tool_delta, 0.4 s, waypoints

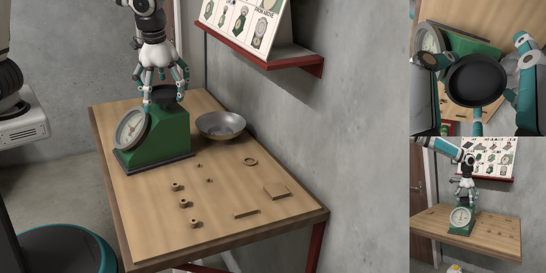R -115 399 951, 10 99 11, 99 -8 -14, 100, tips 0 -61 147, 89 -29 145, 33 46 147, -33 46 147, -89 -29 145. Base. Camera 604, -1 50 87, 100 1 0

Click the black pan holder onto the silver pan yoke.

R500500499500500500511t500492500i507498497m505506500r495506500l493498496 B500500500
